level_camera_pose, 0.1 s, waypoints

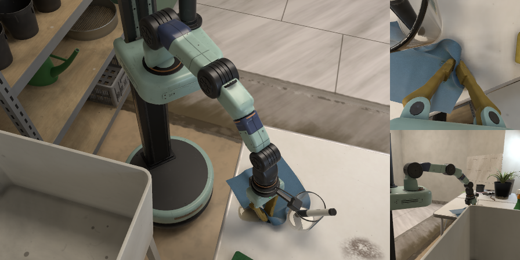R 199 870 354, 15 97 -19, -83 2 -55, 2. Camera 886, 1 81 58, 100 -1 0
R550717339515597481417502445002

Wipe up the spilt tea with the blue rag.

R539718337516597480417502445000
